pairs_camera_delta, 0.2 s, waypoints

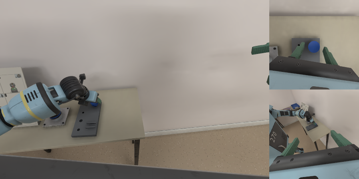R 308 -63 294, -86 7 50, 31 -71 63, 110. L -226 62 681, 7 32 94, 99 11 -11, 64. Base. Head 4 46. Camera 602, 0 -70 -72

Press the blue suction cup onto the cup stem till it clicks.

R: position x=+0 y=+0 z=+0 | L: position x=+0 y=+8 z=+9 | base forward=+0 left=+0 turn_left=+0.0
